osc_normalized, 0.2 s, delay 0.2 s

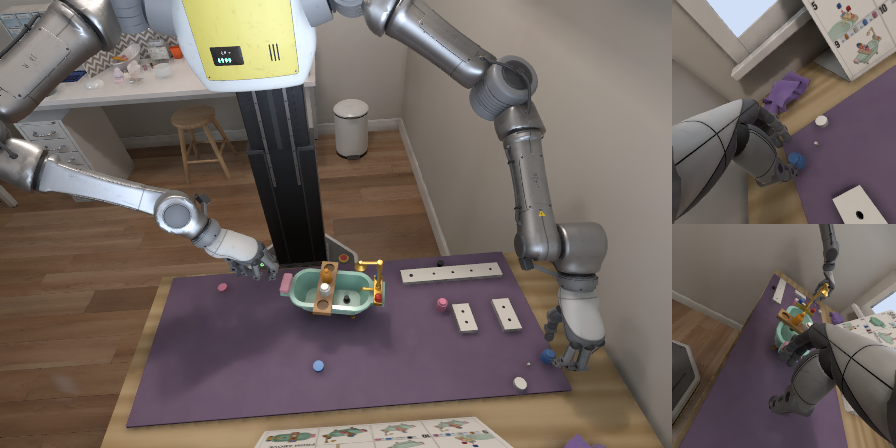R 445 -35 121, -1 0 -100, 20 98 0, 57, tips 13 14 134, 26 87 136, 7 87 135, -11 44 71. L 662 598 65, 2 0 -100, -100 0 -2, 36, tips 14 -25 134, 26 -76 136, 6 -77 136, -11 -43 71. Base. Camera 947 163 780, -69 1 -72, 6 100 -5

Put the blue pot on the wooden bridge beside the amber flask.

[0.000, 0.000, 0.000, 0.000, 0.000, 0.000, -0.10, 0.000, 0.000, 0.000, 0.000, 0.000, 0.000, 0.000, 0.000, 0.000, 0.000, 0.000, 0.000, -0.003, 0.003, -0.062, 0.000, 0.000, 0.000, 0.20, -0.004, 0.016, 0.000, 0.000, -0.030, 0.000, 0.000, -0.023, 0.000, 0.000, 0.000, 0.000, 0.000, 0.000, 0.000]
